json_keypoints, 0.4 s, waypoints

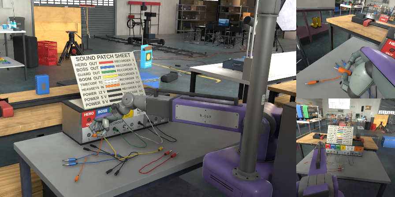R 609 424 158, -21 46 -86, 91 41 0, 0, tips 18 37 104, 20 57 103, 7 32 70, -8 29 64, -17 31 57. Base. Camera -677 968 751, 81 -52 -28, -53 -85 4
{"arm": {"points": [634.5, 369.4, 261.8, 600.4, 420.2, 158.1, 618.6, 428.4, 158.0], "thumb": [17.8, 36.6, 104.1], "index": [20.1, 56.9, 103.4], "middle": [6.7, 32.5, 70.3], "ring": [-7.8, 28.9, 64.0], "little": [-16.9, 30.5, 56.6]}, "base": [0.0, 0.0, 0.000]}

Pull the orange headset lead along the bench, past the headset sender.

{"arm": {"points": [642.8, 341.5, 292.0, 619.9, 397.7, 188.0, 639.5, 402.1, 188.0], "thumb": [17.8, 39.6, 101.0], "index": [19.9, 52.0, 100.4], "middle": [6.7, 32.5, 70.2], "ring": [-8.7, 29.3, 63.4], "little": [-16.0, 30.6, 57.5]}, "base": [-0.1, -0.1, 0.000]}
